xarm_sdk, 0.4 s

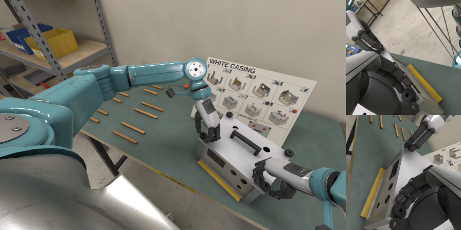R 380 -54 1004, 0 -1 -100, 45 89 -1, 26, tips 13 26 124, 24 67 125, 6 66 124. L 422 167 1006, 0 1 -100, 29 96 1, 28, tips 16 -25 125, 24 -68 125, 6 -68 125. Base. Head 39 47. Camera 106 50 1442, 54 43 -73, 63 -78 0
right.set_servo_cartesian([380.3, -53.9, 1004.2, -179.3, 0.3, 153.5])
right.set_gripper_position(229)
right.move_thumb(12.6, 25.6, 123.6)
right.move_index(23.6, 67.1, 125.1)
right.move_middle(6.0, 66.0, 124.5)
left.set_servo_cartesian([421.7, 167.1, 1006.0, 179.3, -0.4, 163.3])
left.set_gripper_position(245)
left.move_thumb(15.7, -25.2, 124.7)
left.move_index(24.2, -68.2, 125.1)
left.move_middle(6.2, -67.6, 125.0)
base.move(0.0, 0.0, 0.0)
head.move(38.8, 46.5)

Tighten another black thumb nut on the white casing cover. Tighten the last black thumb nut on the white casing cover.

right.set_servo_cartesian([381.0, -53.8, 1005.8, -179.8, 0.2, 195.2])
right.set_gripper_position(165)
right.move_thumb(15.0, 29.6, 124.6)
right.move_index(23.6, 63.2, 125.6)
right.move_middle(6.0, 63.5, 125.5)
left.set_servo_cartesian([421.9, 166.5, 1006.2, 180.1, -0.2, 205.3])
left.set_gripper_position(159)
left.move_thumb(15.1, -28.8, 124.3)
left.move_index(24.2, -64.0, 125.1)
left.move_middle(6.2, -63.0, 125.0)
base.move(0.1, 0.0, 0.0)
head.move(38.7, 46.5)
